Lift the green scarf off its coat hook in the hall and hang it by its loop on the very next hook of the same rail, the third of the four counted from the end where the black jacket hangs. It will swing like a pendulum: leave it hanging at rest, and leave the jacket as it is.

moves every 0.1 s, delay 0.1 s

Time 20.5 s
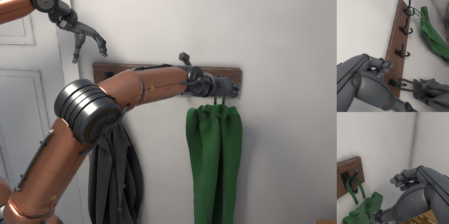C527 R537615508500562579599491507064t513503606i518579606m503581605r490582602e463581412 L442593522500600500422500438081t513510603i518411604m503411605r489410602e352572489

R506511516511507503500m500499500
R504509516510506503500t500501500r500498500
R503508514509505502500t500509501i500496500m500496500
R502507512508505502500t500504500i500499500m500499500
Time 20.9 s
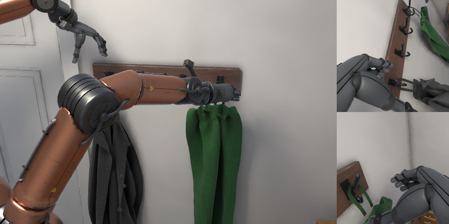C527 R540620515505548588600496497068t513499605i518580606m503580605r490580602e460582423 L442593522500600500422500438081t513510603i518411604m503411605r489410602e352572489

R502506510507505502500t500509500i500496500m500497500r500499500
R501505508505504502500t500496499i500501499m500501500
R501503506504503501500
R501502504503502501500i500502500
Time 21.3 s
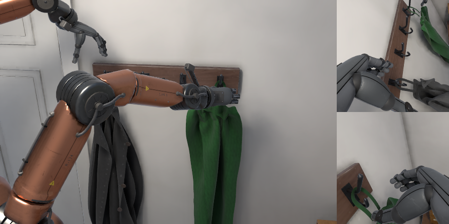C527 R541622519510540591599499490061t513504605i518577605m503578605r490579602e457583431 L442593522500600500422500438081t513510603i518411604m503411605r489410602e352572489

R499501503502501500500
hold
R499500500501500500500
hold
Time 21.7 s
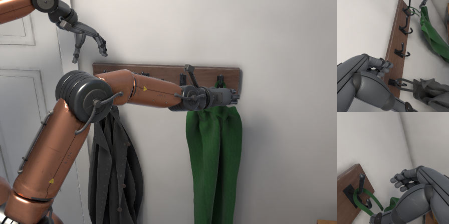C527 R541622521511537592599499489066t513500604i518579606m503579605r490579602e456584433 L442593522500600500422500438081t513510603i518411604m503411605r489410602e352572489

hold
Ri500499500
R500500501
R500502504t500501500m500499500r500499500
R500503508
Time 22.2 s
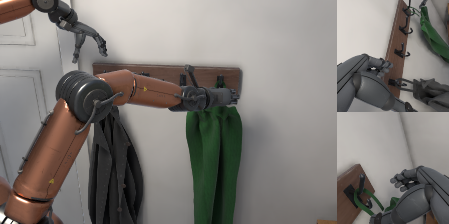C527 R541623521511537592599500489065t513500604i518578606m503579605r490579602e456584433 L442593522500600500422500438081t513510603i518411604m503411605r489410602e352572489

R501504511t500502500i500501500r500498500
R501506515i500498500m500498500
R501507517t500502500i500500499m500499500r500498500
R501507517t500507500i500498500m500498500
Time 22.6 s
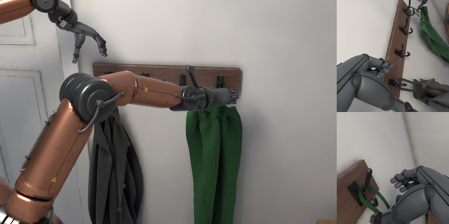C527 R541625528511537592599500489062t513502604i517577605m503577605r490577602e457588439 L442593522500600500422500438081t513510603i518411604m503411605r489410602e352572489

R501507515t500502500i500498500m500498500r500498500
R501506513
R501504512i500498500
R501503509m500499500
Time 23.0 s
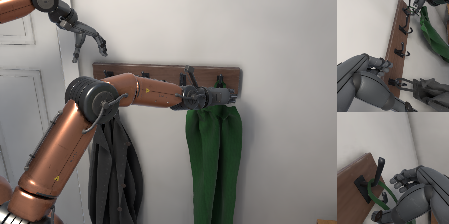C527 R542628534511537592599500489058t513505604i517575605m503575605r490576602e458592444 L442593522500600500422500438081t513510603i518411604m503411605r489410602e352572489

R502502506
hold
hold
hold
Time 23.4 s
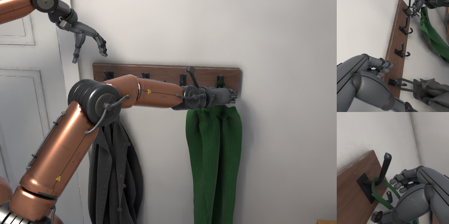C527 R543629536511537592599500489058t513504604i517575605m504575605r490576602e458593446 L442593522500600500422500438081t513510603i518411604m503411605r489410602e352572489

Rt500513500i500488500m500488500r500488500
hold
Rt500512500i500489500m500488500r500488500
Rt500502500i500499500m500499500
Rt501512498i500493499m500497499r500494500
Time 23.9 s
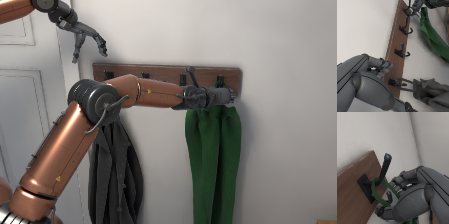C527 R542629536511537592599500489034t513516604i517563605m504562605r490563602e458593446 L442593522500600500422500438081t513510603i518411604m503411605r489410602e352572489

Rt502522494i500488497m500495498
Rt501514497i500492498m500496499
Rt501513497i500492499
Rt501515496i500490498m500498500r499497500
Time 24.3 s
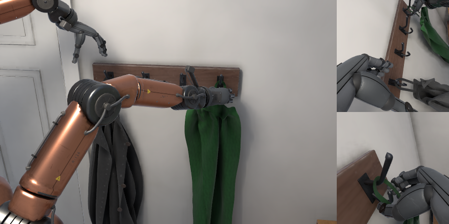C527 R542629536511537592599499489026t513521604i518561605m504559604r490560602e458593446 L442593523500600500422500438081t513510603i518411604m503411605r489410602e352572489

Rt501517495i500489497
Rt501519494i500487497m500497499
R500499499t501522493i499486497m500497499
R500498499t502525492i499483496m500494499r500494499
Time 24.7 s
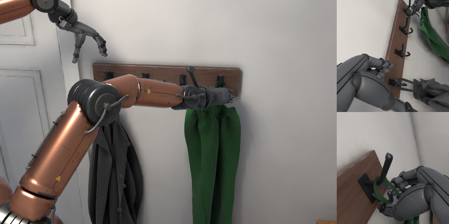C527 R542629536511537592599499489024t514522603i518560605m504557604r489560603e458593446 L442593523500600500422500438081t513510603i518411604m503411605r489410602e352572489

R500497498t501523492r500493499
R501495498t501519493i500484496m500496499
R500493498t500512497i501490498m500500501r500496499
R499491498t500506499i501494499m500502501r500498499
